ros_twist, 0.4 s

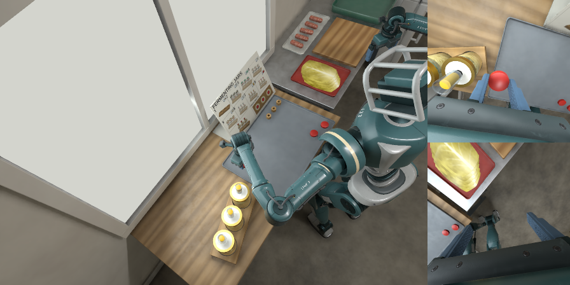R 379 -335 285, 0 0 -100, -17 -99 0, 110. L 284 494 221, 0 0 -100, 43 -90 0, 39. Base. Camera -214 710 1400, 49 -11 -87, -49 -86 -16

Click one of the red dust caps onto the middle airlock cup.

right_twist: {linear: {x: 0.000, y: 0.000, z: 0.000}, angular: {x: 0.00, y: 0.00, z: 0.00}}
right_gripper: {position: 0.110}
left_twist: {linear: {x: -0.129, y: 0.187, z: 0.075}, angular: {x: 0.00, y: 0.00, z: 0.00}}
left_gripper: {position: 0.030}
cmd_vel: {linear: {x: 0.000, y: 0.000}, angular: {z: 0.000}}
